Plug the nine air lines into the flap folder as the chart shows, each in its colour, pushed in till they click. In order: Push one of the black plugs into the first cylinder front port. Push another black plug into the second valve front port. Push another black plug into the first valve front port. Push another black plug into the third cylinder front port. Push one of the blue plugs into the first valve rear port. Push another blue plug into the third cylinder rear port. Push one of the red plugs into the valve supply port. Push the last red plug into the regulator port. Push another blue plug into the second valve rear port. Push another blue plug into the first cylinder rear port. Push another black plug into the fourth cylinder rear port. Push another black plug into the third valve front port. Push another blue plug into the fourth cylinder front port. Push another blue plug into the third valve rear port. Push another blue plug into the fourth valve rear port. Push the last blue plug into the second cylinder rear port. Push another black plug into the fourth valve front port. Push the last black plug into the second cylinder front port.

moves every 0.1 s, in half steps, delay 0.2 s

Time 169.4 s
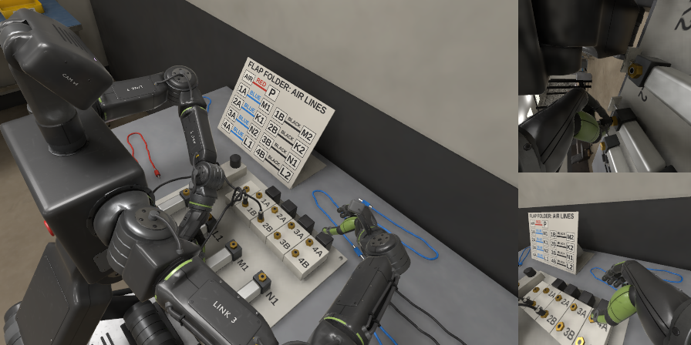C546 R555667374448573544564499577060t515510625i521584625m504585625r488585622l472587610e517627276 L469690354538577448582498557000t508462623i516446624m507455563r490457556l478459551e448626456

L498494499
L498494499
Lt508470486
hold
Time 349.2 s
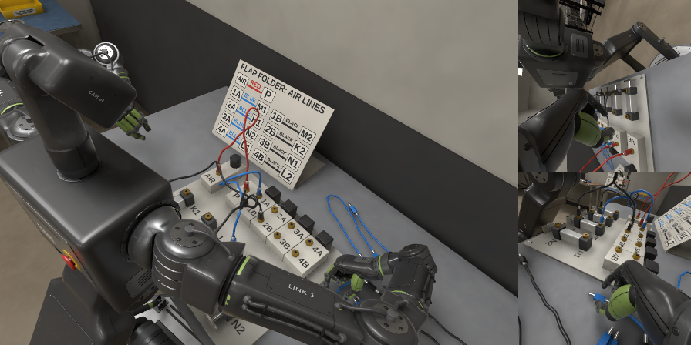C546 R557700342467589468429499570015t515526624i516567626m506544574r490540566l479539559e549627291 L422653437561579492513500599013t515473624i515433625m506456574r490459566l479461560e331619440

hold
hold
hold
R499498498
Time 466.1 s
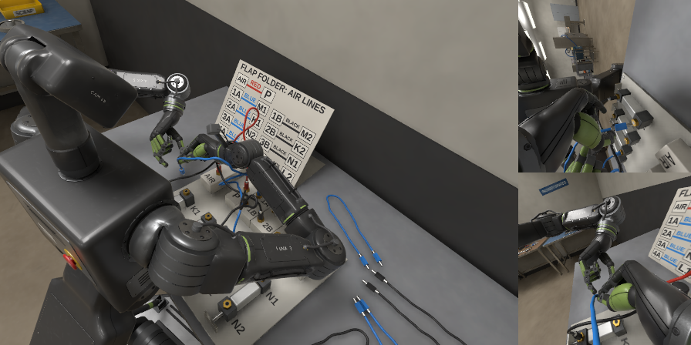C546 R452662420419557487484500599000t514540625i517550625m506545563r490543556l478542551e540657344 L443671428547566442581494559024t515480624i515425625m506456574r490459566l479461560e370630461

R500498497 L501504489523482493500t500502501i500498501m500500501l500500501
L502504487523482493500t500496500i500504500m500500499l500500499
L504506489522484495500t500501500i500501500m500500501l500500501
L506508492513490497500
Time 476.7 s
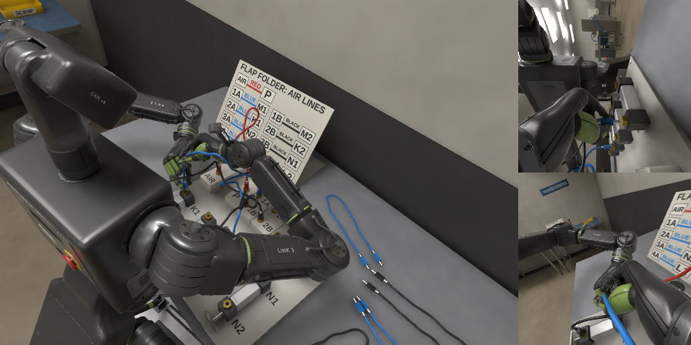C546 R453659417419557487484500599003t520534625i516559625m506544574r490540565l479539559e541656342 L452685417541560431571527565000t510463623i517443626m507455563r490457556l478458551e381642460

Rt498501500
Rt498501500
Rt498501500
Rt498501500
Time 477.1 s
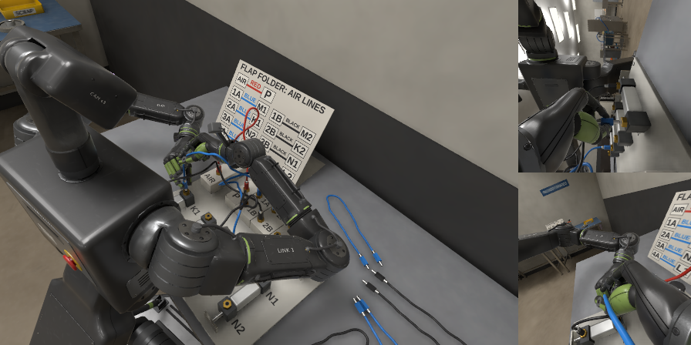C546 R453659417419557487484500599002t517534624i516559625m506544574r490540565l479539559e541656342 L452685417539559430570530565000t510463623i517443626m507455563r490457556l478458551e382642460

hold
R500498497 L499500498
L499502498
L500504497
L499504496
Rt501500500 L497506497
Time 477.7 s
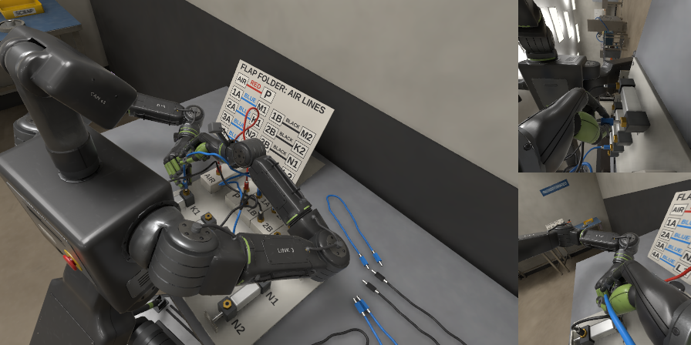C546 R453659417419557487484500599002t514535624i516559625m506544574r490540565l479539559e541656342 L452685417540559430570530565000t510463623i517443626m507455563r490457556l478458551e382642460

L499508498
L500508497
L500506497
hold
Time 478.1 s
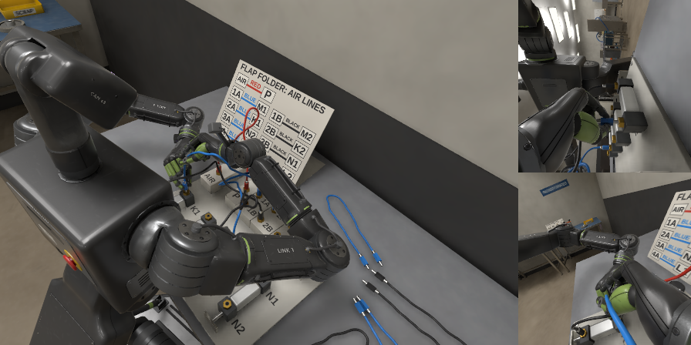C546 R453659417419557487484500599002t514534624i516559625m506544574r490540565l479539559e541656342 L452687417539559430570530565000t510463623i517443626m507455563r490457556l478458551e382643460

hold
Rt502500500
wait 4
Rt502501499
hold
hold
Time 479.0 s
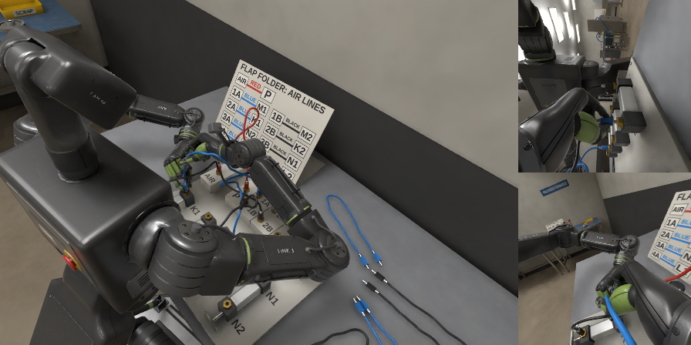C546 R453659417419557487484500599003t515534624i516559625m506544574r490540565l479539559e541656342 L452687417539559430570530565000t509463623i517443626m507455563r490457556l478458551e382643460

Rt501501500
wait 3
Rt500502500
L500504500
L500506500498498501500
L500510500498498504500
L500514500
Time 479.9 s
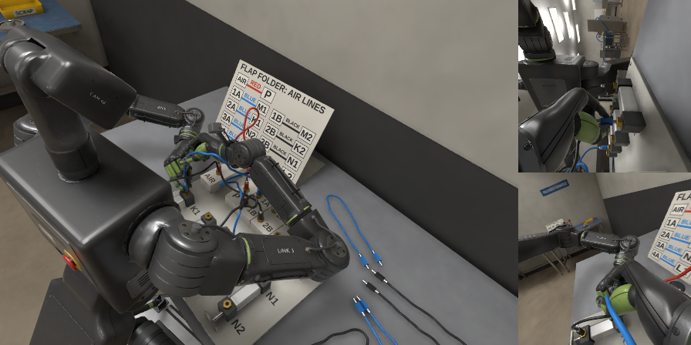C546 R453659417419557487484500599002t515535624i516559625m506544574r490540565l479539559e541656342 L452688417539559430570530565000t509463623i517442626m507455563r490457556l478458551e383643460

L500516500500500503500
Rt501500501 L500518500
L500518500500500503500
Lt514473488i506533483
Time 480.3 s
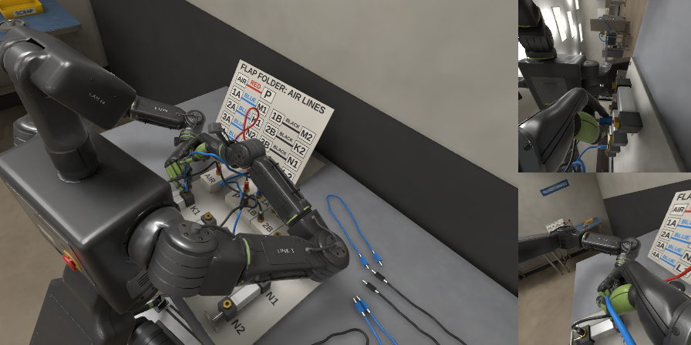C546 R453659417419557487484500599002t515535624i516559625m506544574r490540565l479539559e541656342 L452689417538559429569533564000t507462622i516442626m507455563r490457556l478458551e383644460

hold
Rt502501499
hold
L500512497
L500514497503500503500
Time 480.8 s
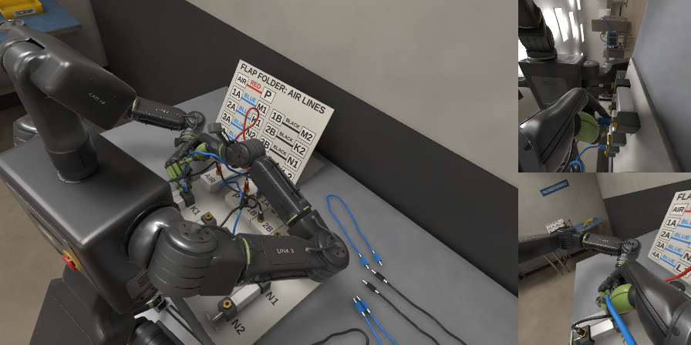C546 R453659417419557487484500599002t515534625i516559625m506544574r490540565l479539559e541656342 L452690417538558428569534564000t506461622i516442626m507455563r490457556l478458551e384645460

L502518499501500504500t517474489
L502516499
L500514497500498503500
hold
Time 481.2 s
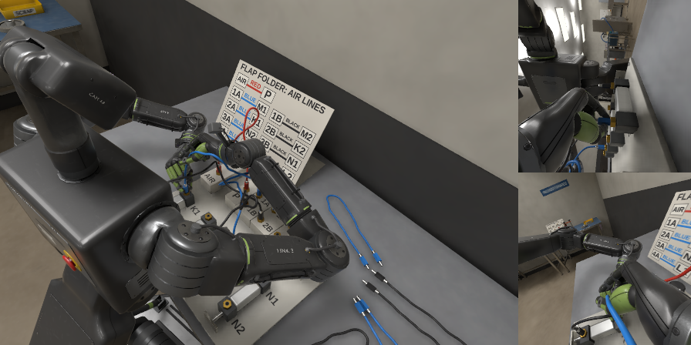C546 R453659417419557487484500599002t515534624i516559625m506544574r490540565l479539559e541656342 L452691417537558428569535563000t506460622i516441626m507455563r490457556l478458551e385645459

Lt512474488
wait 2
L500504497
L500496497
L500490497503500500500
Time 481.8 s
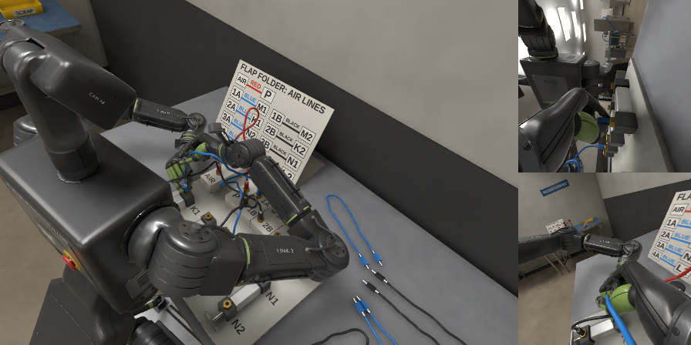C546 R453659417419557487484500599002t515534624i516559625m506544574r490540565l479539559e541656342 L452691417537558428568536564000t505460621i516441626m507455563r490457556l478458551e385646459

L500488497
L500488497
hold
Li505531484
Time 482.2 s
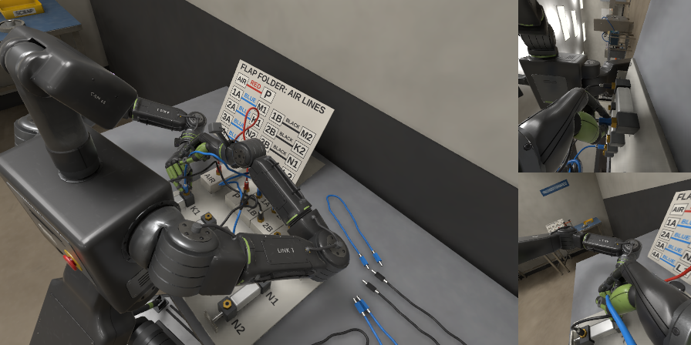C546 R453659417419557487484500599002t515534624i516559625m506544574r490540565l479539559e541656342 L452690417536559428568536564000t507462622i517443626m507455563r490457556l478458551e384645460

hold
Rt500501500
hold
Rt500494500i499506500 Lt507478491i503524489
Rt500488500i499510500 L500496500t503492498i501508497
Rt500492499i499505500 L502498499t500501500i500499500
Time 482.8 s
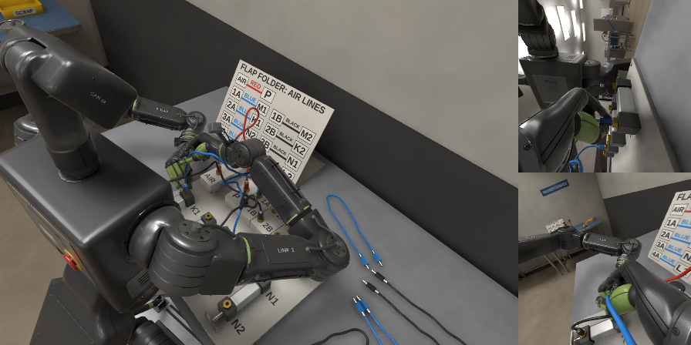C546 R453659417419557487484500599002t515534624i516559625m506544574r490540565l479539559e541656342 L452690417537559428568536564000t508463623i517443626m507455563r490457556l478458551e384645460

Rt501483499i500513500 Lt500503500i500497500
Rt501485499i500510500 Lt500505500i499496500
Rt501486499 Lt504511501i498490499m500501505r500502504l501502503
Lt506508501i498490498m500502507r500501503l500501503
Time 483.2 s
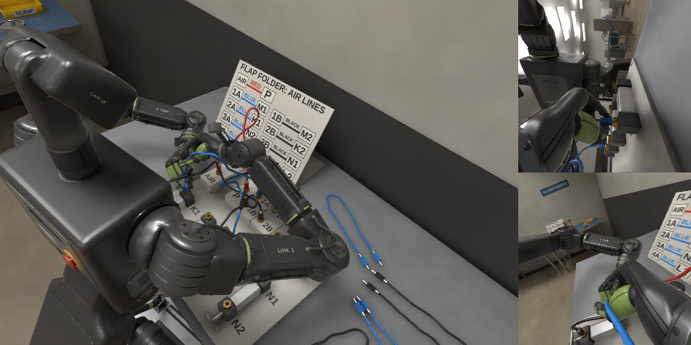C546 R453659417419557487484500599023t515520624i515571625m506544574r490540565l479539559e541656342 L452689417537559428568536564003t507465623i517440626m507455563r490457556l478458551e384645460

Lt506505501i498495499m500501509r500502507l501502505
Rt501500500 Lr500501504l500501502
Rt501502501 Lm500500502l500500502
Rt500504501 Lt501500500m500500502r500500502l500500502
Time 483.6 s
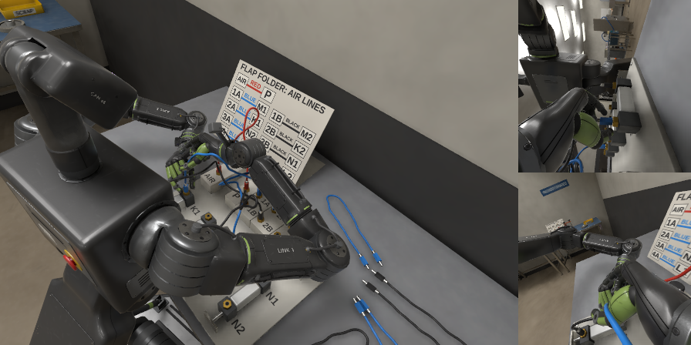C546 R453659417419557487484500599036t515510623i515576625m506544574r490540565l479539559e541656342 L452690417537559428568536564015t513474624i515431625m507457571r490459561l478460555e384645460

Rt500505501 Li500501500r500500502
Rt500505501 Lr500500502
Rt500504501 Lm499499501r500500502l500500502
R502496499t500504501 L496496501
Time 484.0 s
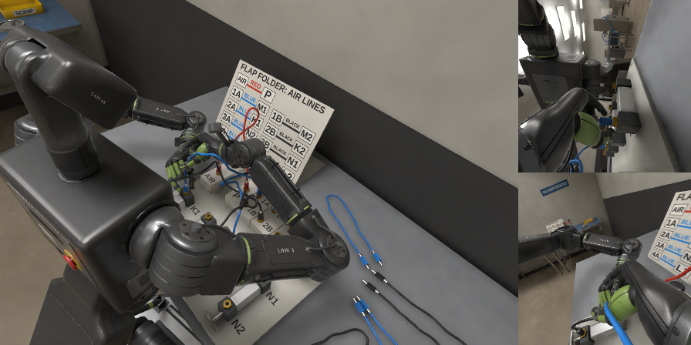C546 R453659417419557487484500599031t515514624i515576625m506544574r490540565l479539559e541656342 L452690417537559428568536564014t514474624i515432625m507457573r490459564l478460558e384645460

R510486499e506484500 L490486516e497486503
R520474502t500502500 L483474533m500500501r500501501l501501501
R523468502 L477456546
R526466499t500501499i500499500 L471442549502500499500
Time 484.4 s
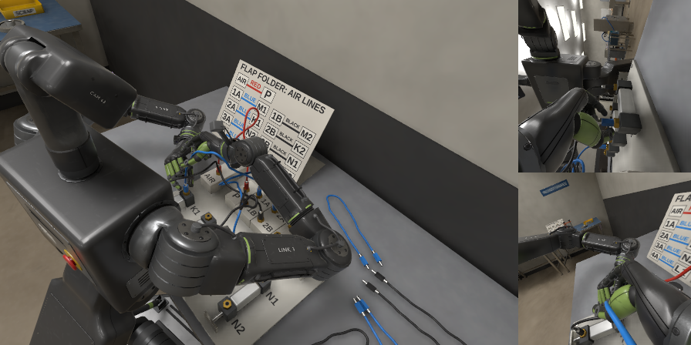C546 R455657417419557487484500599027t515518625i515576625m506544574r490540565l479539559e542655342 L450688420537559428568536564014t514474624i515432625m506456574r490459565l478460559e384644460

R532460494 L475444535504496489500
R539450487t501501500 L480454514507492478500
R545442482t502505500i500496500m500500499 L483460504511488472500
R546442479t503500500i500499500m501500500 L486464502509488474500
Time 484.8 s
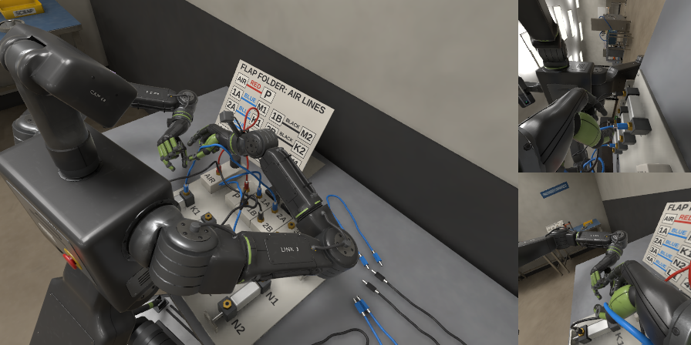C546 R461650417419557487484500599026t513519624i515576625m506544574r490540565l479539559e544651340 L445677429542558430568530567014t514474624i515432625m506457574r490460566l479461560e377637461

R531458484t503505499i500494499m500500499 L493478501505494485500
Rt506498500i499500500m500500501
Rt510498500i500501500
Rt512496501 L502496496500500500500
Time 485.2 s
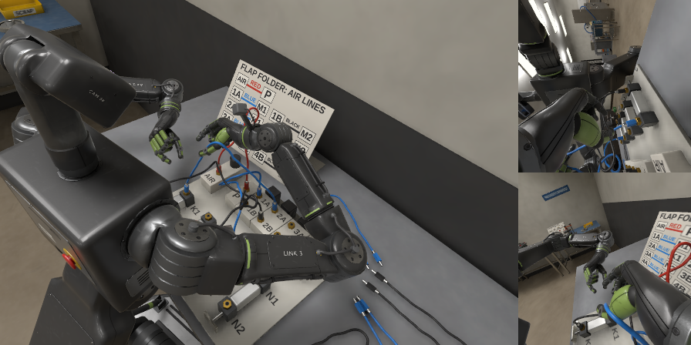C546 R467643414419556487484500599021t507522624i515572625m507543574r490540565l479539559e547647336 L443671431554555437567516572014t514474624i515432625m506457574r490460566l479461560e366634459

Rt513497501
R507480496499500496500t513498501
Rt514499500
hold
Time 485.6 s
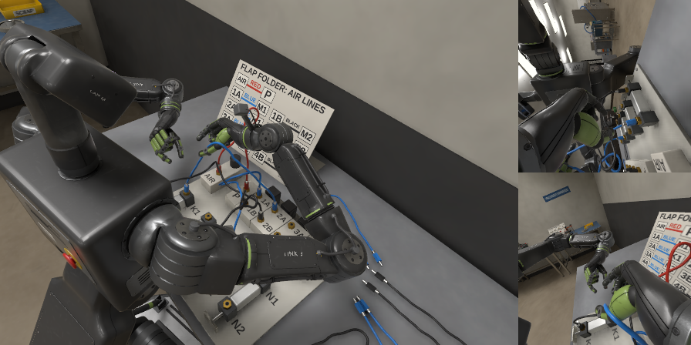C546 R467643414418556487484499599025t510519624i515574625m506543575r490540565l479539559e547647336 L443671431555555437567516572014t514474624i515432625m506457574r490460566l479461560e366634459

Rt514500500
hold
Rt513500500
hold
